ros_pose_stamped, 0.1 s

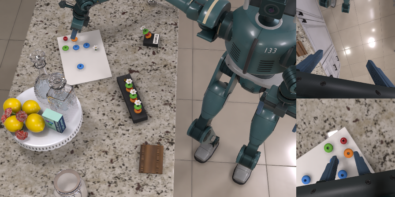R 303 -759 61, 15 -29 -94, -89 -46 0, 41. L 434 207 353, 0 0 -100, 0 100 0, 110. Base. Camera 1266 259 1526, -48 -31 -83, -55 84 0
right_pose: {position: {x: 0.3029, y: -0.7587, z: 0.0615}, orientation: {x: 0.842, y: -0.513, z: 0.143, w: 0.086}}
right_gripper: {position: 0.0405}
left_pose: {position: {x: 0.4340, y: 0.2067, z: 0.3534}, orientation: {x: 0.000, y: 1.000, z: 0.000, w: 0.000}}
left_gripper: {position: 0.1100}
base: {forward: 0.0000, left: 0.0000, turn_left: 0.000}

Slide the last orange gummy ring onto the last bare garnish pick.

right_pose: {position: {x: 0.3011, y: -0.7685, z: 0.0549}, orientation: {x: 0.835, y: -0.522, z: 0.148, w: 0.091}}
left_pose: {position: {x: 0.4340, y: 0.2067, z: 0.3533}, orientation: {x: 0.000, y: 1.000, z: 0.000, w: 0.000}}
